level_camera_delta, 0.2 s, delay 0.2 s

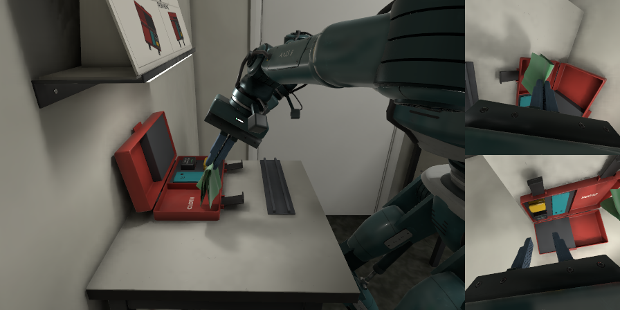R 4 232 723, -76 65 2, -2 1 -100, 40. L -41 248 514, -49 87 1, -87 -49 3, 2. Base. Camera 378, 0 42 91, 100 1 0

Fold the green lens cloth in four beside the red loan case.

R500500500 L464505530500500508501 B500500500
